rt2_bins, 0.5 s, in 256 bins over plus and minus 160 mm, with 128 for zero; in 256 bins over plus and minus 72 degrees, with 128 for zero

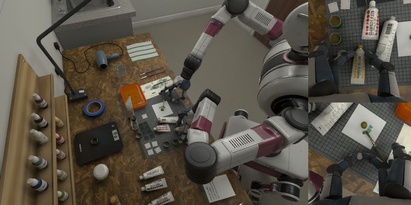R 613 90 23, 19 47 -86, 98 -17 12, 10, tips 0 -15 144, 23 82 143, 0 13 146, -23 84 142. L 517 256 22, 37 34 -86, 59 -81 -6, 21, tips 0 21 145, 23 -78 145, 0 -18 146, -23 -78 145. Camera 439 703 842, 26 -53 -80, -90 -43 -1

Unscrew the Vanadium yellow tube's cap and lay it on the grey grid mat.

0 128 128 128 128 128 128 217 128 120 130 128 128 128 128 137 130 128 128 128 128 128 128 128 128 128 196 128 137 130 128 128 128 128 116 132 128 128 128
